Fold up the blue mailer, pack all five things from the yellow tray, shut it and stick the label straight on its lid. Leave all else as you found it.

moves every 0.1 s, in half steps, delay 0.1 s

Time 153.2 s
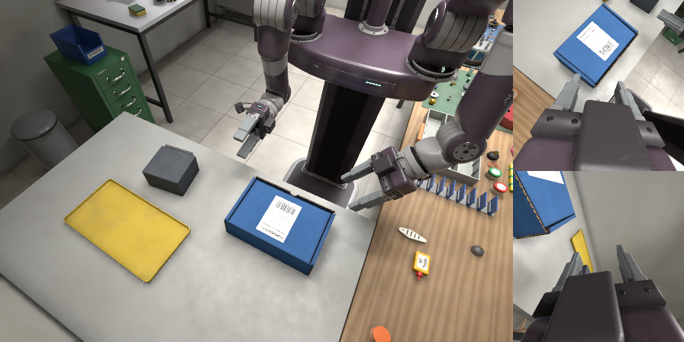C553 R487639373452511413495401491066e509566411 L551636335433574499498500600066e598529361

done
